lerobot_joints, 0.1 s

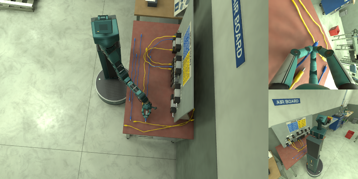R joints -32 25 67 7 -49 87, 624 255 45, 77 -19 -61, 9 -91 39, 0, tips 0 -10 154, 5 3 153, -9 5 155. Torso joints 718. Base. Camera 967 20 2122, -29 8 -95, 17 98 3
{"j1.pos": -32.0, "j2.pos": 25.3, "j3.pos": 66.9, "j4.pos": 7.4, "j5.pos": -49.0, "j6.pos": 86.9, "grip.pos": 0, "thumb_x.pos": 0.0, "thumb_y.pos": -9.7, "thumb_z.pos": 154.2, "index_x.pos": 4.6, "index_y.pos": 2.7, "index_z.pos": 152.8, "middle_x.pos": -8.6, "middle_y.pos": 5.0, "middle_z.pos": 154.5, "t1.pos": 718.5, "forward.pos": 0.0, "left.pos": 0.0, "turn_left.pos": 0.0}

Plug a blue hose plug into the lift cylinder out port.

{"j1.pos": -32.0, "j2.pos": 25.4, "j3.pos": 66.7, "j4.pos": 7.5, "j5.pos": -49.0, "j6.pos": 86.8, "grip.pos": 0, "thumb_x.pos": 0.0, "thumb_y.pos": 0.4, "thumb_z.pos": 149.6, "index_x.pos": -3.6, "index_y.pos": -2.3, "index_z.pos": 147.8, "middle_x.pos": 2.9, "middle_y.pos": -1.7, "middle_z.pos": 148.0, "t1.pos": 718.5, "forward.pos": 8.0, "left.pos": 0.0, "turn_left.pos": 0.1}
